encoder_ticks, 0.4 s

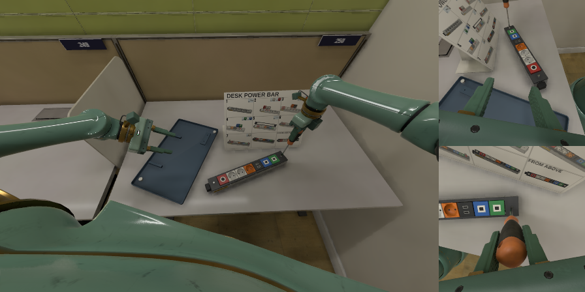R joints 88 23 -100 64 117 -90 20, 573 -175 962, 0 0 -100, 75 -66 0, 33. L joints -10 84 -14 118 138 -38 -86, 374 279 999, 34 -75 -57, -94 -19 -30, 55. Torso joints 398. Base. Head 16 54. Camera 116 20 1425, 56 16 -81, 27 -96 0
3049,2312,908,2779,3376,1019,2272,33,1932,3002,1894,3395,3617,1621,1071,55,398,0,0,2048,2227,2667

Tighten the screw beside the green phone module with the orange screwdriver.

3013,2312,980,2774,3339,969,1684,23,1929,3005,1896,3397,3620,1623,1068,55,398,0,0,2048,2228,2667
